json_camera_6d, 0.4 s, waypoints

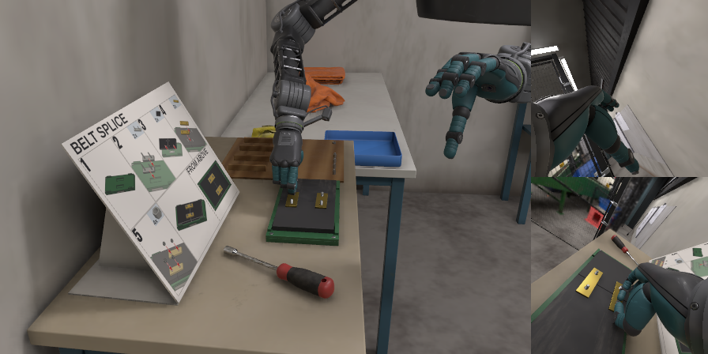R 58 37 1064, 2 95 31, -21 31 -93, 0, tips 18 35 106, 20 55 109, 7 45 63, -10 43 56. L 227 -71 609, -53 78 -33, 40 58 71, 96, tips 15 12 123, 21 -106 124, 4 -106 125, -13 -107 122. Base. Camera 479, -2 -92 -39
{"right": {"position": [0.058, 0.037, 1.064], "rotation": [0.978, 0.048, -0.203, -0.208, 0.310, -0.928], "gripper": 0.000, "thumb": [0.018, 0.035, 0.106], "index": [0.020, 0.055, 0.109], "middle": [0.007, 0.045, 0.063], "ring": [-0.010, 0.043, 0.056]}, "left": {"position": [0.227, -0.071, 0.609], "rotation": [-0.745, -0.243, 0.621, 0.402, 0.580, 0.709], "gripper": 0.096, "thumb": [0.015, 0.012, 0.123], "index": [0.021, -0.106, 0.124], "middle": [0.004, -0.106, 0.125], "ring": [-0.013, -0.107, 0.122]}, "base": [0.000, 0.000, 0.000]}

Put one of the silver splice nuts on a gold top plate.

{"right": {"position": [0.061, 0.038, 1.061], "rotation": [0.529, 0.244, -0.813, -0.848, 0.167, -0.503], "gripper": 0.000, "thumb": [0.019, 0.043, 0.103], "index": [0.020, 0.047, 0.104], "middle": [0.007, 0.044, 0.063], "ring": [-0.010, 0.043, 0.056]}, "left": {"position": [0.227, -0.071, 0.609], "rotation": [-0.745, -0.242, 0.621, 0.402, 0.580, 0.708], "gripper": 0.096, "thumb": [0.015, 0.012, 0.123], "index": [0.021, -0.106, 0.124], "middle": [0.004, -0.106, 0.125], "ring": [-0.013, -0.107, 0.122]}, "base": [0.000, 0.000, 0.000]}
